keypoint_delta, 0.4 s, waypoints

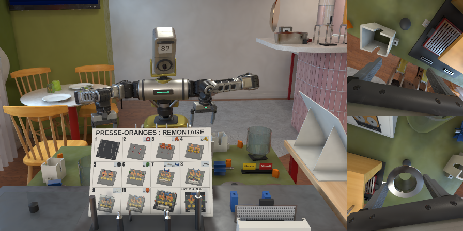R -340 573 1420, -3 100 1, -88 -2 -47, 85. L 144 592 1652, -9 98 17, -96 -4 -27, 108. Base. Camera 762, -1 31 95, 100 2 0

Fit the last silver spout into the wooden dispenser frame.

R609429573496499495510501502 L585552499508497552516487512 B500500500
